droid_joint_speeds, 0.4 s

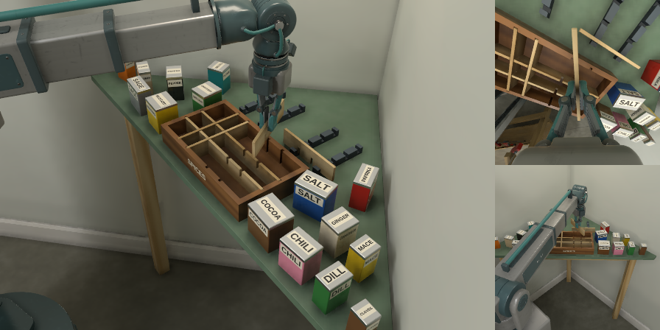R joints -21 94 107 143 0 -94 -53, 711 255 120, 0 0 -100, 96 -27 0, 5. Torso joints 630. Camera 782 -543 711, -11 74 -66, 99 14 0

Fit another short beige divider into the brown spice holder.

[0.01, 0.01, -0.043, -0.045, 0.00, 0.00, 0.68, 1.00, 0.000]
